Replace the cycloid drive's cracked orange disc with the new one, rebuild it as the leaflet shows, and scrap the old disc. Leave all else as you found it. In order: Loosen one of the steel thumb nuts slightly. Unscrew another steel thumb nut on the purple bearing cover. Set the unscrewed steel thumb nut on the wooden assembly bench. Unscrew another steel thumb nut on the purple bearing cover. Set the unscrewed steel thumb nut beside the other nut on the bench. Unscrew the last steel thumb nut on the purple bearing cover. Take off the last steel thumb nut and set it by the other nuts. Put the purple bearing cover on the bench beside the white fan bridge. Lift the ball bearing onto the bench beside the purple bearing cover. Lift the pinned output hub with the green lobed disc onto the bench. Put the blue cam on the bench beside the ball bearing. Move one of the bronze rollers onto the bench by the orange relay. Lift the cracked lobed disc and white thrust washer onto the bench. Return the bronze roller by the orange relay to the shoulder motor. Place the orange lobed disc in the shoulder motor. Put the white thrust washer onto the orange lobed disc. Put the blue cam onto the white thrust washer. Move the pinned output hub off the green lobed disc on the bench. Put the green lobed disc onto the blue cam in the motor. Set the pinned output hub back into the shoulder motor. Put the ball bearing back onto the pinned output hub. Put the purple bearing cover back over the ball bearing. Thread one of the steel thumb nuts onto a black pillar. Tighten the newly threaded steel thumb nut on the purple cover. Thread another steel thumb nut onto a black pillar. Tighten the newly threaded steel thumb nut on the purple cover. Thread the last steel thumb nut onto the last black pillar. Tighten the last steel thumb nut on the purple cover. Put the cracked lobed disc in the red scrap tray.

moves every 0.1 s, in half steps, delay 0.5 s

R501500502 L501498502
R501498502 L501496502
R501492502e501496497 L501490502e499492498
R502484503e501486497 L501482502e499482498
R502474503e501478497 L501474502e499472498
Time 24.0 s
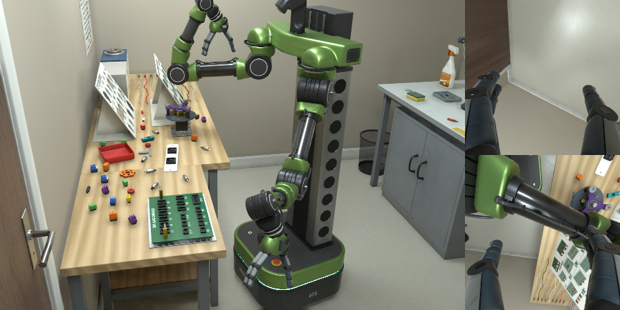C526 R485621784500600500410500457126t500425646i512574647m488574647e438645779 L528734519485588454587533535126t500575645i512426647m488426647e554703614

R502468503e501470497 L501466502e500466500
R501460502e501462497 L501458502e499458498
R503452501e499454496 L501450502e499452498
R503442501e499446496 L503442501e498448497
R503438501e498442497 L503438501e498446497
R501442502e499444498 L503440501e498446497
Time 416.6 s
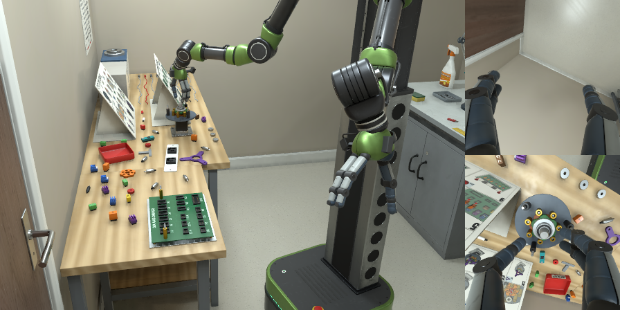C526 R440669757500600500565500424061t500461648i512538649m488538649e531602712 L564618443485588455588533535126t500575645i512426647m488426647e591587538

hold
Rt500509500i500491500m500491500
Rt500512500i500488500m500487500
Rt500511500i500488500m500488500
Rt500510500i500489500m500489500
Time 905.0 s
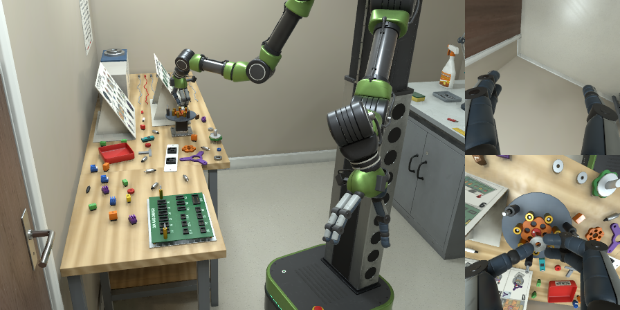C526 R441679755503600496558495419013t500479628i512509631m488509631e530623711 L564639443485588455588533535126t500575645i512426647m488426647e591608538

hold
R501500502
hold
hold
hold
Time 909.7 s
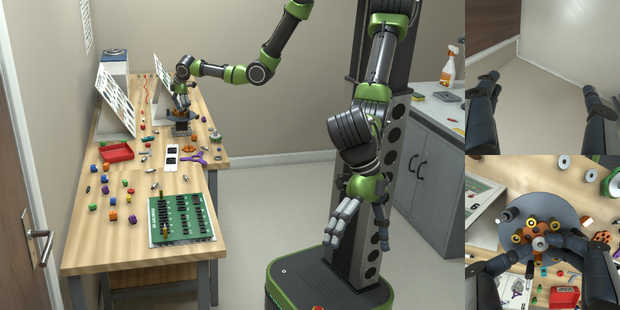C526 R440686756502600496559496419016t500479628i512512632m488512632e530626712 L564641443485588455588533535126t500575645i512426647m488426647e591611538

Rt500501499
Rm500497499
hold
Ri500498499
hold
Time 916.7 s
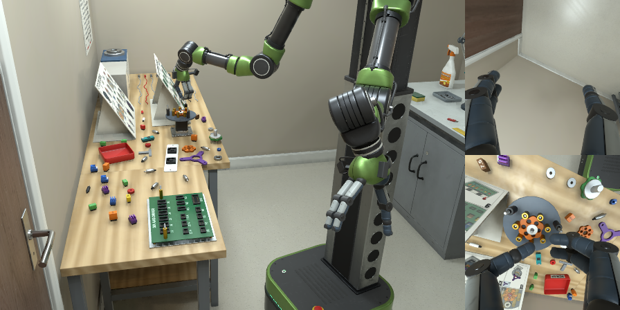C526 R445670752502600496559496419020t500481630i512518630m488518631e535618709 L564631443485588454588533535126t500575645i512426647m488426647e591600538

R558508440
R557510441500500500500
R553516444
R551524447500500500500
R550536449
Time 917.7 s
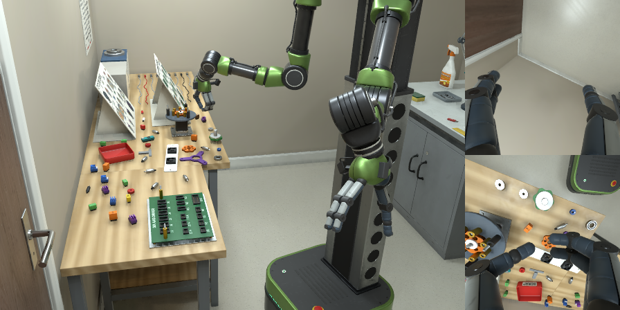C526 R470674725501600498558498419020t500481629i512518630m488518631e564625697 L564631443485588455588533535126t500575645i512426647m488426647e590600538

R537552465
R529556472
R517556483
R512556492
R505550497
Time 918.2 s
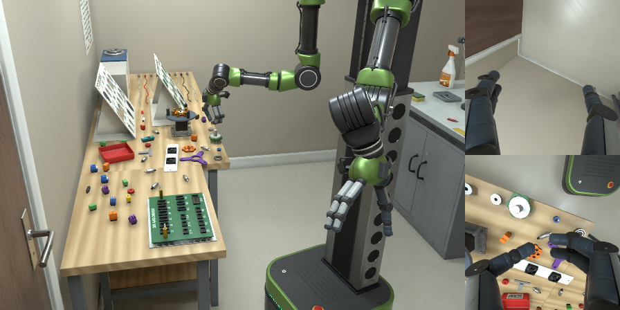C526 R480685714501600499559498419020t500481629i512518630m488518631e576625696 L564631443485588455588533535126t500575645i512426647m488426647e590600538

R503544501
R502536503
R502530503
R501522502 L502498503
R500514500
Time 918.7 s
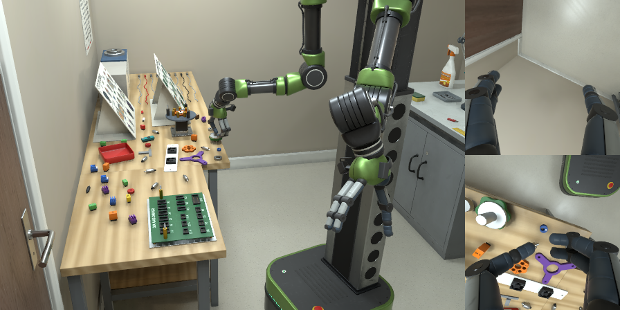C526 R486697708501600499559498419020t500481629i512518630m488518631e580624696 L564631443485588455588533535126t500575645i512426647m488426647e590600538

hold
R501502502
hold
hold
hold
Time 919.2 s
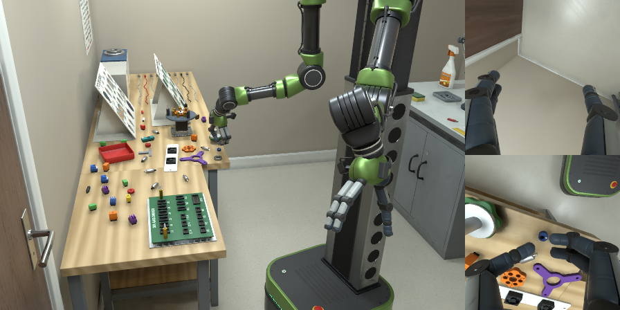C526 R486705707501600498559498419020t500481629i512518630m488518631e578625696 L564631443485588455588533535126t500575645i512426647m488426647e590600538

hold
R499500503
hold
hold
R501500504
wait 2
R501500502
hold
R501502502 L501500502
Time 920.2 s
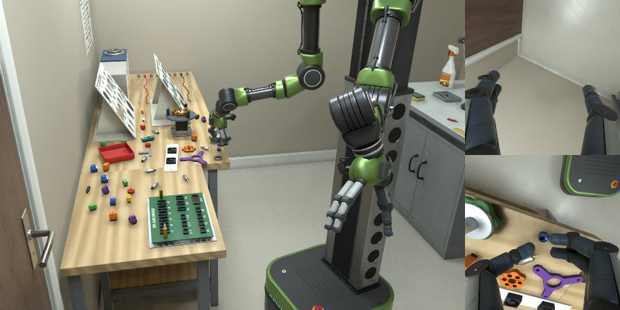C526 R486706707501600498559498419020t500481629i512518630m488518631e578625696 L564631443485588455588533535126t500575645i512426647m488426647e590600538

R501512502e500514500 L501510502e499512498
R501526502e500528500 L502522503e499526498
R499532503e500536500 L501530504e500534500
R499524503e500526500 L501522504e499526498
hold
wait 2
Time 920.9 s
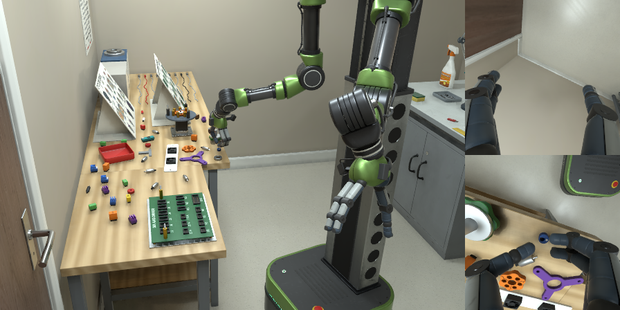C526 R486708707501600498559498419020t500481629i512518630m488518631e578625696 L564633443485588455588533535126t500575645i512426647m488426647e590601538

Rt500504500i500496500m500496500
Ri500495500m500495500 L501498502
Rt500504500i500495500m500495500
Rt500504500i500495500m500495500
Rt500504500i500495500m500495500
R501500502t500504500i500495500m500495500
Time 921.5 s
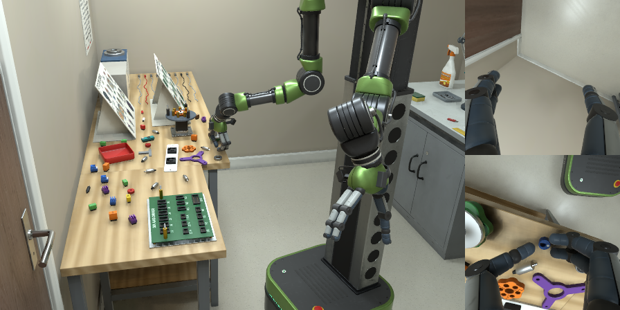C526 R486712708501600498559498419020t500481629i512518630m488518631e578630696 L564636443485588455588533535126t500575645i512426647m488426647e590606538

Rt500499500i500498500m500499500
Rt500501499i500499499m500499499
Rt500503498i500498498m500498498
hold
hold
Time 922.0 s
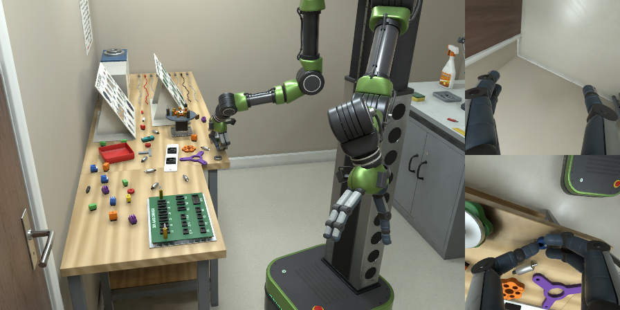C526 R486712708501600498559498419006t500487629i512511631m488511631e578630696 L564636443485588455588533535126t500575645i512426647m488426647e590606538

Rm500497499
R501500502
R501498502
R501496502
R501494502
R500490500
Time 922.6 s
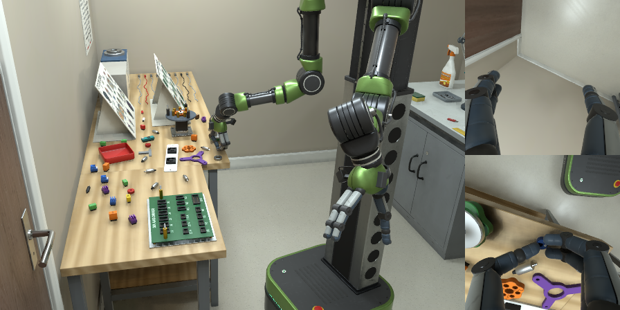C526 R486712708501600498559498419006t500488629i512510631m488510631e578630696 L564636443485588455588533535126t500575645i512426647m488426647e590606538

R500486500
R499484503
R499482503
R499484503
R501484502
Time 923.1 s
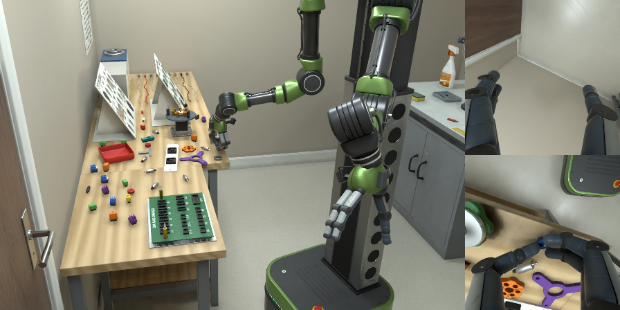C526 R486711707501600498559498419005t500488629i512510630m488510631e578630696 L564636443485588455588533535126t500575645i512426647m488426647e590606538

R502486503
R502490503
R502494503
hold
hold
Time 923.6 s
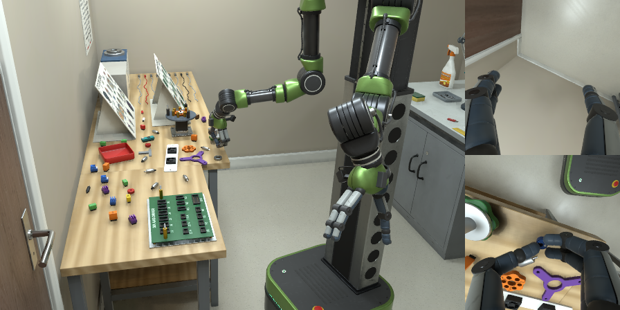C526 R485707707501600498559498419005t500488629i512510630m488510631e579630696 L564636443485588455588533535126t500575645i512426647m488426647e590606538

hold
R499496503
R499492503
R498484504
R499476506
R499468506
R498462508
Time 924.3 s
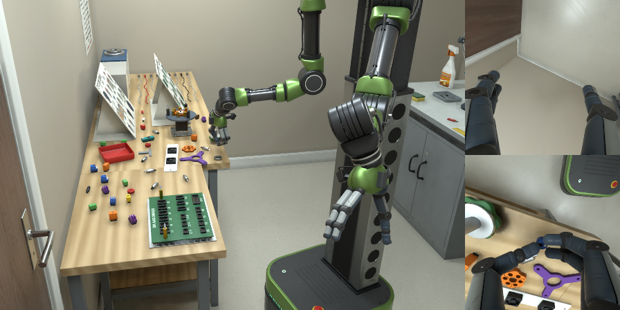C526 R486706707501600498559498419005t500488629i512510630m488510631e580630696 L564636443485588455588533535126t500575645i512426647m488426647e590606538

R496454508
R494446509
R494436512
R491430516
R488432521
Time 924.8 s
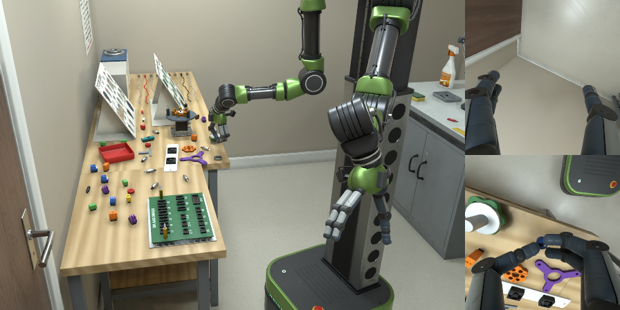C526 R485702708501600499559498419005t500488629i512510630m488510631e580630696 L564636443485588455588533535126t500575645i512426647m488426647e590606538

R481436525500502500500
R472446534499504503500
R466454538501506504500
R458462544501506504500
R451466549501506504500
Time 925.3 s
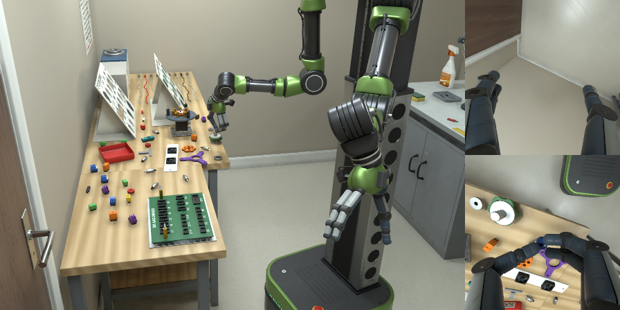C526 R484689710501600498559498419005t500488629i512510630m488510631e580630696 L564636443485588455588533535126t500575645i512426647m488426647e590606538

R447468554501508504500
R449470557502508506500i500499500m500497498
R451470556502508506500
R452472553502506506500
R450478554501506504500
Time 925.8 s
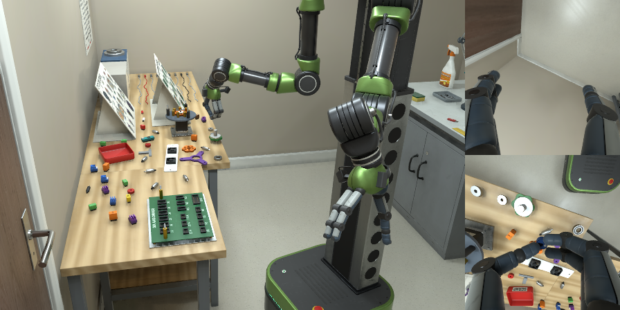C526 R478677717499600498556499417005t500488629i512510630m488510631e574630695 L564636443485588455588533535126t500575645i512426647m488426647e590606538

R448486555t500502499
R447492556501504502500
R445496558
R446500559m500498498
R449502560
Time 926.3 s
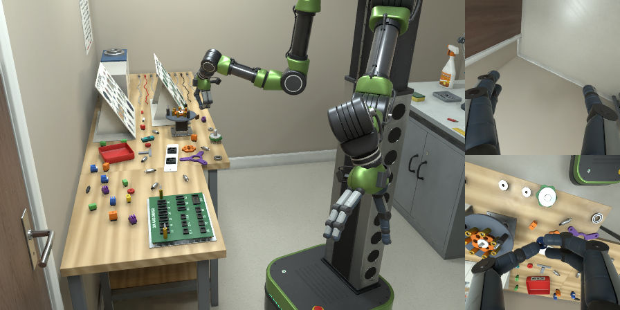C526 R466671729495600499551502414005t500488629i512510631m488510631e561630697 L564636443485588455588533535126t500575645i512426647m488426647e590606538

R451502559
R455500555
R459502550t500503499m500497499
R466506543
R473512531
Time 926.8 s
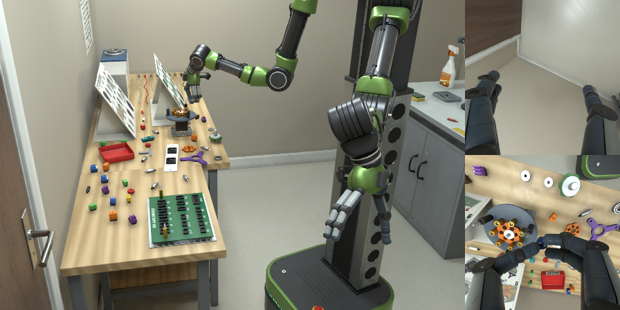C526 R453669741494600500549503413005t500488629i512510631m488510631e547628702 L564636443485588455588533535126t500575645i512426647m488426647e590606538

R482520523
R490528514
R494532509
R498532504
R501528502
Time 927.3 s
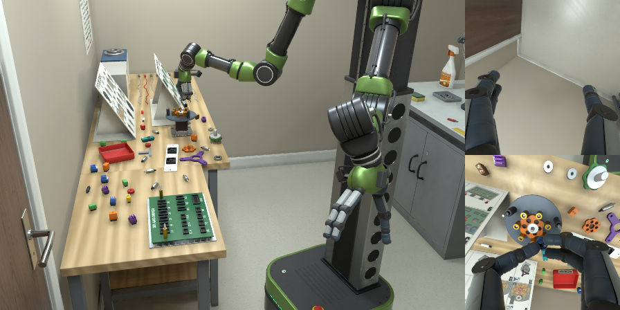C526 R443670753494600500549503413005t500488629i512510631m488510630e536624708 L564636443485588455588533535126t500575645i512426647m488426647e591606538

R503524501
R503520501
R502514499
R500510500
hold
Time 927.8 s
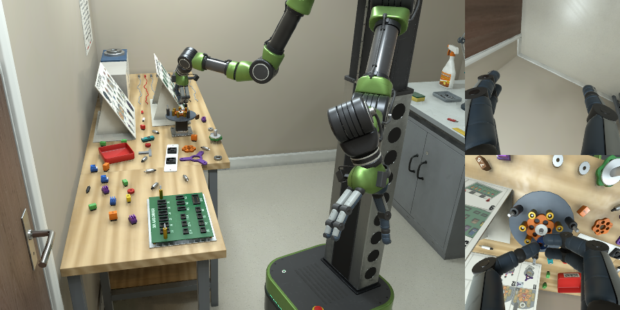C526 R440676756494600500549503413005t500488629i512510631m488510630e533623710 L564636443485588455588533535126t500575645i512426647m488426647e591606538

hold
hold
hold
hold
hold
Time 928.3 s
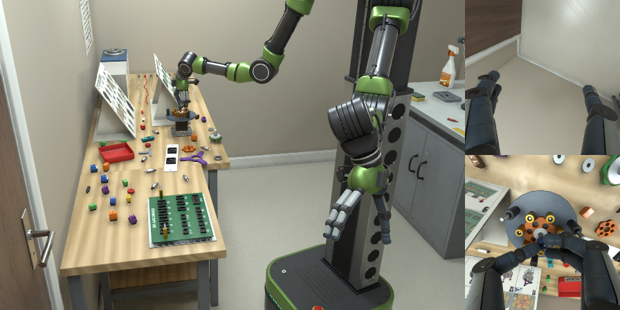C526 R440680756494600500549503413005t500488629i512510631m488510630e533623710 L564636443485588455588533535126t500575645i512426647m488426647e590606538

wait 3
R503500501502498499500
R501500502502498496500
R501502502504498495500
R501502502504498495500t500504497m500498499
R501504502503496493500
R501502502503496493500
R502502503504496495500
R504500502504498495500
Rt500503499i500497499m500497499
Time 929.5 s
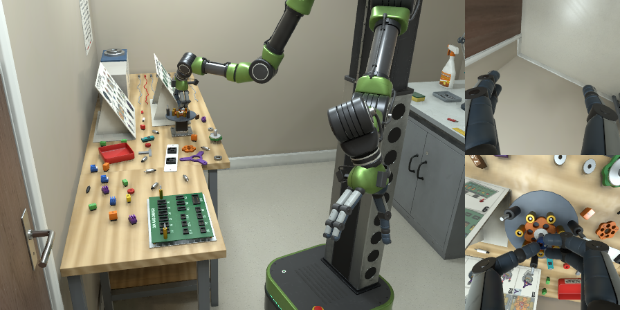C526 R440681756495600501550503413005t500488629i512510631m488510630e532622710 L564636443485588455588533535126t500575645i512426647m488426647e590606538

hold
hold
R500500500i500497498
hold
hold
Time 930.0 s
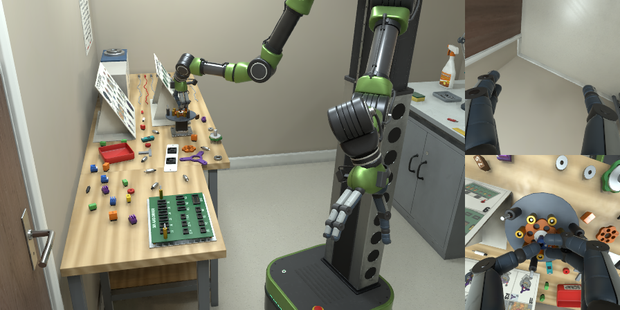C526 R440682756500600504552503415005t500488628i512511631m488511631e531622710 L564636443485588455588533535126t500575645i512426647m488426647e590606538

hold
hold
hold
hold
hold
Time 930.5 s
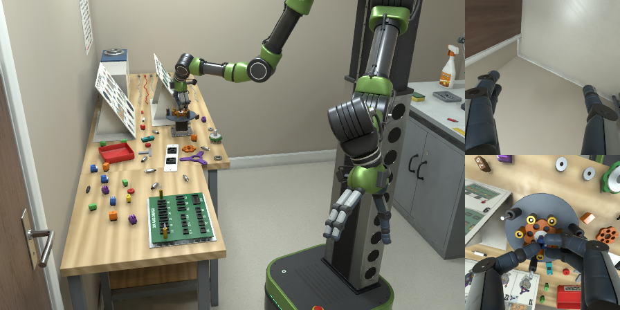C526 R440682756501600504552503415005t500488629i512510631m488510631e530622710 L564636443485588455588533535126t500575645i512426647m488426647e591606538

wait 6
R503504501 L501504502
R503514501e497514499 L501514502e499514498
R501520502e497522499 L501520502e499520498
R501516502 L503516501
L503504501
hold
hold
R502500503t500502499i500499500m500499500
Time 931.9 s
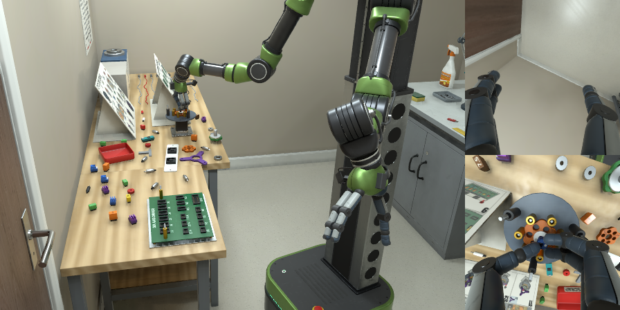C526 R440683756501600504552503415005t500488629i512510631m488510631e530622710 L564638443485588455588533535126t500575645i512426647m488426647e591606538

R501500504t500501500i500499500m500499500
Rt500499500i500501500m500501500
Rt500497500i500503500m500503500
Rt500495500i500504500m500504500
Ri500504500m500504500
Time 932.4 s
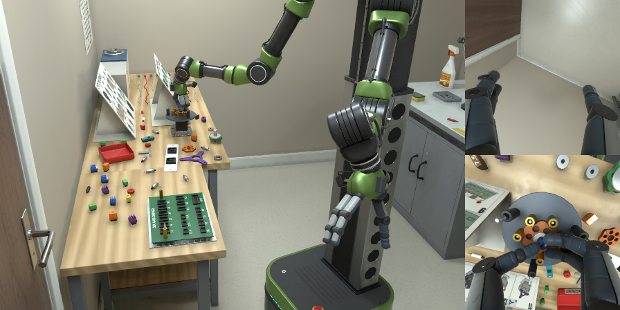C526 R440685756501600504552503415005t500488629i512510631m488510631e530624710 L564639443485588455588533535126t500575645i512426647m488426647e591609538

Rt500498500i500504500
hold
Ri500503500
Ri500503500
hold
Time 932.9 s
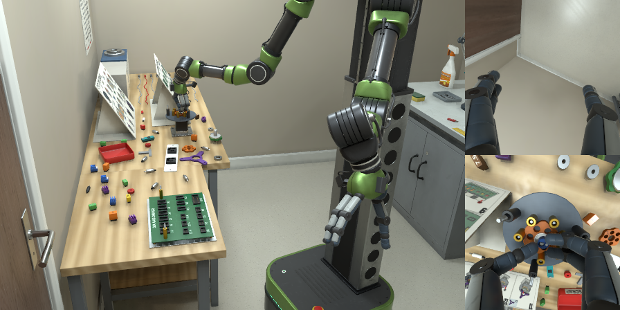C526 R440685757501600504552503415011t500485629i512512631m488513631e530624710 L564639443485588455588533535126t500575645i512426647m488426647e591609538

Ri500504501
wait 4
L503498501
R503490501e499492498 L503490501e499490498
R502474499e499476498 L503474501e499474498
R503456501e499460498 L501456502e499458498
R503450501i500499500m500501499e499450498 L501448502e499450498
R503454501e497452499 L501454502e497450499
R501470502e497466499 L501470502e499466498
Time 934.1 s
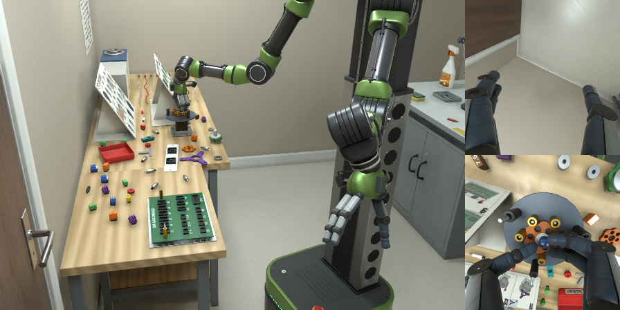C526 R440685757501600504552503415014t500484629i512515630m488515631e530624710 L564639443485588455588533535126t500575645i512426647m488426647e591609538

Rt500499500 L501486502
hold
hold
R501492502t500495501i500505500m500505501
R503486501t500494501i500506500m500506501
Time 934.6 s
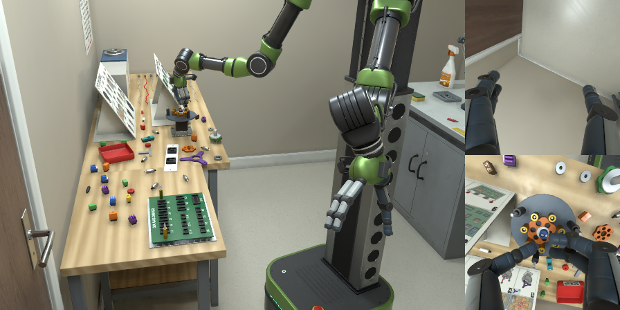C526 R440675757501600504552503415016t500484629i512517631m488516630e530616710 L564630443485588455588533535126t500575645i512426647m488426647e591601538

R503478501t500495500m500505500 L504498502
R506474498
R517476493
R530484484497498499500
R546492475496496498500
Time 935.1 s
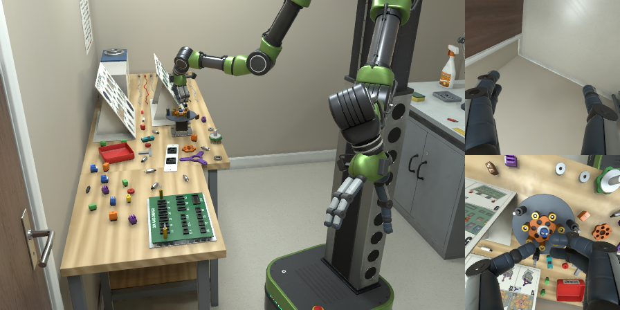C526 R440674757501600504552503415021t500481629i512518631m488518631e530614710 L564629443485588455588533535126t500575645i512426647m488426647e590599538

R559498469493496497500
R567502466493496497500
R568502465493496497500
R571502465493496497500
R570502464493496497500
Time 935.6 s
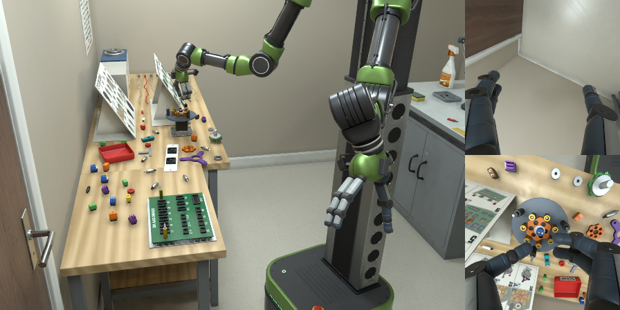C526 R443670755501600504553503415028t500477629i512522631m488522631e533616709 L564629443485588455588533535126t500575645i512426647m488426647e591599538

R570504464493496497500
R566506462493496497500
R563514464493496497500
R558522465493496497500
R556532468
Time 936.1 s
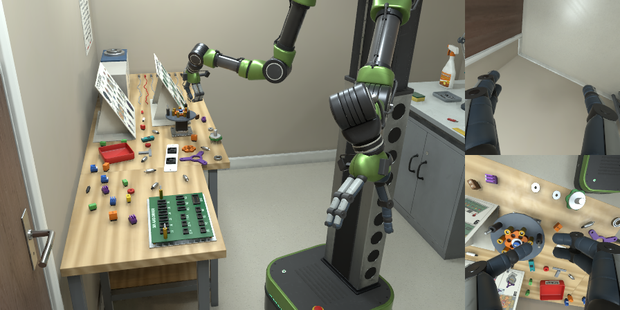C526 R458670747502600499556498417028t500477629i512522631m488522631e546621704 L564629443485588455588533535126t500575645i512426647m488426647e591599538

R551542472
R545550474
R539554475
R530554479
R521554485
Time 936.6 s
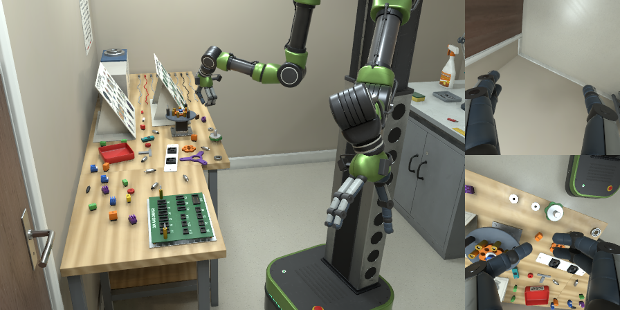C526 R472673738504600494558493419028t500477629i512522631m488522631e560623699 L564630443485588455588533535126t500575645i512426647m488426647e590599538

R513550494
R506544498
R501536502
R499530503498500501500
R499522503
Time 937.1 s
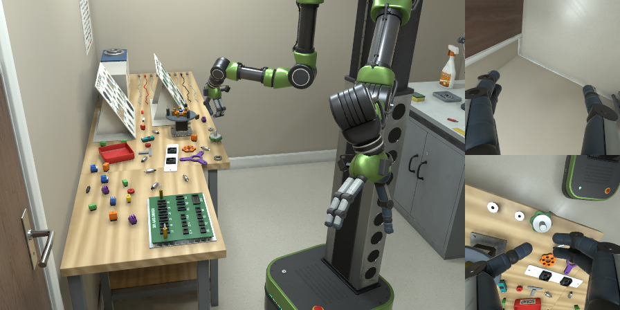C526 R480684732504600494558493419028t500477629i512522631m488522631e570624695 L564630443485588455588533535126t500575645i512426647m488426647e590599538

R501516502
R501508502
hold
hold
hold
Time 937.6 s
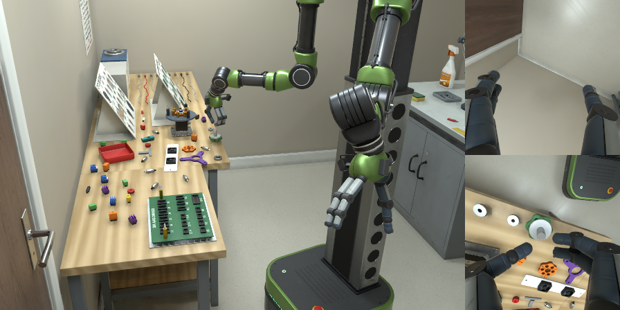C526 R481693731504600494558492419028t500477629i512522631m488522631e571624695 L564630443485588455588533535126t500575645i512426647m488426647e590599538

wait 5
R501510502e497508502 L501506502e499508498
R501526502e496524501 L501522502e499522498
R501540502e497540502 L501538502e500538500
R501546502e498548501 L501544502e499548498
R501540502e498544501 L501538502e499542498
R501526502e498528501 L502522503e499526498
L502508503
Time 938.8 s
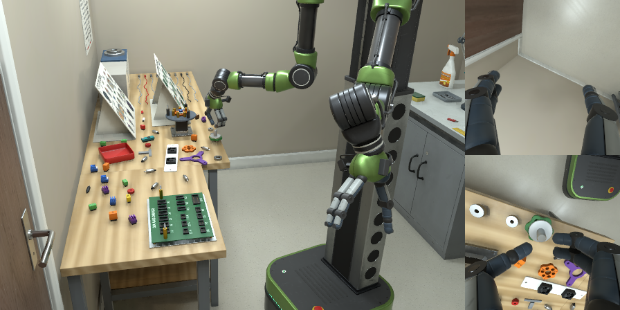C526 R481695731504600493558492419028t500477629i512522631m488522631e571624695 L564630443485588455588533535126t500575645i512426647m488426647e590599538

L502500503
hold
hold
hold
hold
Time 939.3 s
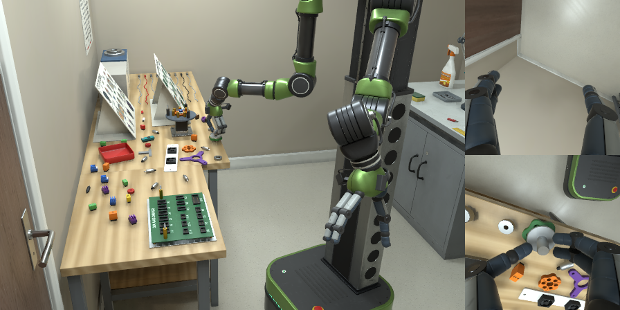C526 R481704731504600493558492419028t500477629i512522631m488522631e571632695 L564638443485588455588533535126t500575645i512426647m488426647e590608538

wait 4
Rt500505500i500495500m500495500
hold
Rt500505500i500495500m500495500
Rt500505500i500495500m500495500
Rt500505500i500495500m500495500
Rt500505500i500495500m500495500
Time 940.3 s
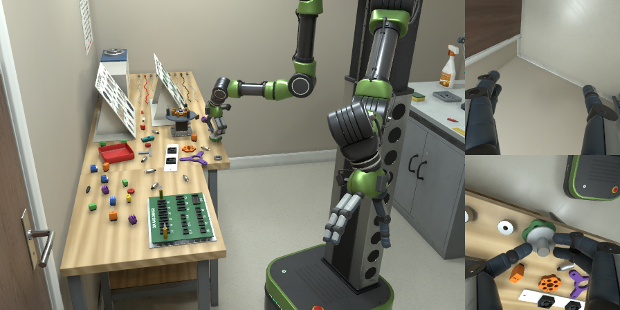C526 R481704731504600493558492419028t500477629i512522631m488522631e571633695 L564639443485588455588533535126t500575645i512426647m488426647e590608538

Rt500505500i500495500m500495500
Rt500499500i500495500m500499500
Rt500501499i500499499m500499499
Rt500505497i500497498m500496498
Rt500509495i500496497m500494497
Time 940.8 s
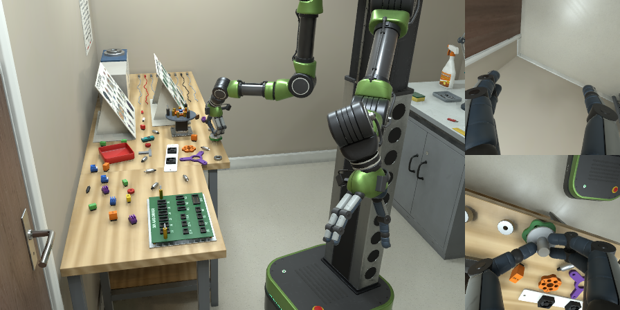C526 R481704731504600493558492419013t500485629i512515631m488515631e571633695 L564639443485588455588533535126t500575645i512426647m488426647e590608538

hold
hold
Rt500506497i500495497
hold
hold
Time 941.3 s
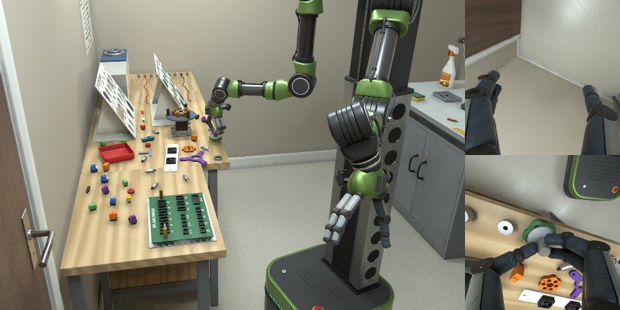C526 R481704731504600493558492419008t500486629i512511631m488512631e571633695 L564639443485588455588533535126t500575645i512426647m488426647e590608538

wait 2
R501498502
R501492502e498492501 L501490502e499492498
R501482502e498484501 L501482502e499482498
R501478502e497478502 L501476502e499478498
L502484503
hold
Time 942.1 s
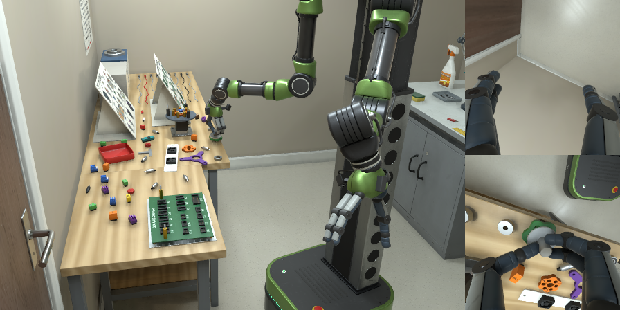C526 R481704731504600493558492419007t500488628i512511631m488512631e571633695 L564639443485588455588533535126t500575645i512426647m488426647e590608538

hold
hold
R499498503 L501496502
R501490502e497490502 L501488502e499490498
R501478502e498478501 L502476503e500478500
